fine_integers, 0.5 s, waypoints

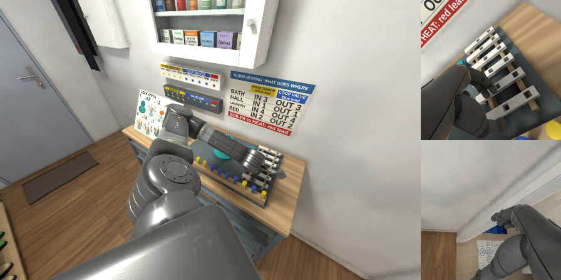R 542 -176 609, -1 0 -100, 100 0 -1, 96, tips 15 -12 123, 21 106 124, 4 106 125, -13 107 122, -28 104 102. L 389 349 76, 0 1 -100, -85 -52 0, 42, tips 15 -17 125, 24 -73 126, 6 -74 125, -10 -40 66, -21 -39 59. Base. Head 65 40. Camera 29 78 637, 32 69 -65, 90 -43 0
54204,-17595,60852,-22156,-22199,75,9600,1496,-1195,12309,2111,10563,12425,395,10617,12531,-1254,10667,12163,-2815,10435,10223,38945,34919,7624,-27351,15391,73,4174,1537,-1678,12454,2390,-7323,12557,593,-7381,12534,-976,-3996,6576,-2131,-3882,5939,0,0,0,11305,7064

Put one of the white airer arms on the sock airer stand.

54103,-17558,60906,-22161,-22207,57,9600,1493,-1193,12310,2112,10562,12425,394,10616,12531,-1256,10666,12164,-2816,10434,10224,38884,34838,7379,-27359,15422,60,2093,1639,-3621,12114,2237,-6296,12410,591,-6318,12286,-975,-4095,6442,-2146,-3979,5807,-3,8,-1,11300,7065
